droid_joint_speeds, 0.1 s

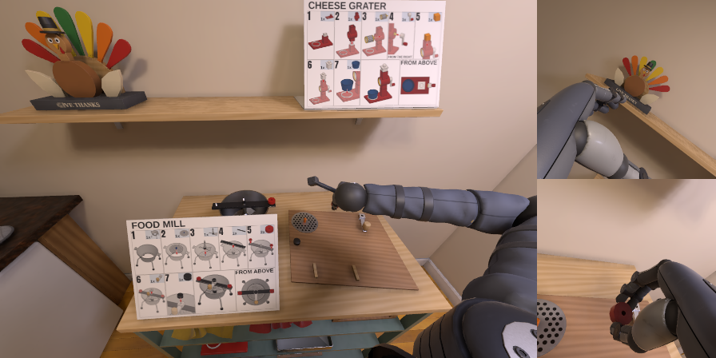R joints 88 83 -101 128 30 -87 110, 474 -443 199, 25 -12 -96, 55 -80 25, 22, tips 16 28 125, 24 65 125, 6 64 125, -10 43 56, -22 42 51. L joints 17 46 55 140 83 -75 79, 373 329 550, 59 -80 -10, -78 -53 -34, 96, tips 15 12 123, 21 -106 124, 4 -106 125, -13 -107 122, -28 -104 102. Torso joints 800. Base. Camera 131 -34 648, 75 -31 -58, -39 -92 0

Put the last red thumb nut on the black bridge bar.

[0.03, -0.26, 0.10, -0.22, -0.10, 0.68, -0.82, 0.92, 0.000, 0.000, 0.000, 0.000, 0.000, 0.000, 0.000, 0.000, 0.000, 0.000, 0.000, 0.000, 0.000, 0.000, 0.000, 0.00, 0.00, 0.00, 0.01, 0.00, 0.00, 0.01, 0.00, 0.000, 0.000, 0.000, 0.000, 0.000, 0.000, 0.000, 0.000, 0.000, 0.000, 0.000, 0.000, 0.000, 0.000, 0.000, 0.000, 0.000, 0.000, 0.00]
